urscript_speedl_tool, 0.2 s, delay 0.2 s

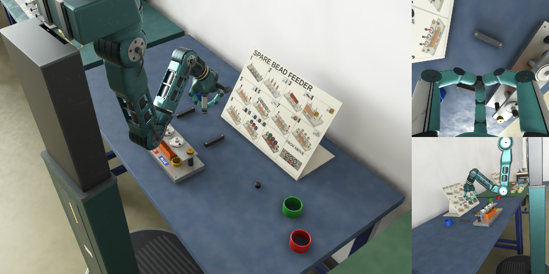R -15 953 1160, 0 100 0, -89 0 -45, 13, tips 0 -16 135, 11 6 136, -13 7 136. Base. Camera 1078, -1 69 73, 100 1 0

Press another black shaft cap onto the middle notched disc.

speedl(in_tool([0.002, 0.000, 0.001, -0.02, 0.00, 0.04]), a=5)
rq_move(255)
set_thumb([0.000, 0.000, 0.000])
set_index([0.000, 0.000, 0.000])
set_middle([0.000, 0.000, 0.000])
set_base([-0.153, -0.003, 0.17])
